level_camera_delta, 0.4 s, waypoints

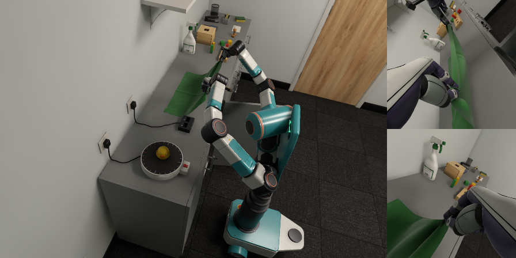R 289 1026 1612, -28 96 8, 3 -8 100, 0, tips 14 45 121, 24 51 120, 6 54 123, -8 29 64, -17 31 57. L 178 1026 1249, -28 96 9, -3 8 -100, 0, tips 15 -42 122, 22 -53 121, 4 -49 123, -12 -48 120, -27 -49 106. Camera 2086, 6 74 67, 100 -9 0

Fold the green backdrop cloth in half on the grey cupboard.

R440511513502500507500t508539473i493480490m498479486r500500499l501500501 L442511512504493505501t508459471i497524488m502514492
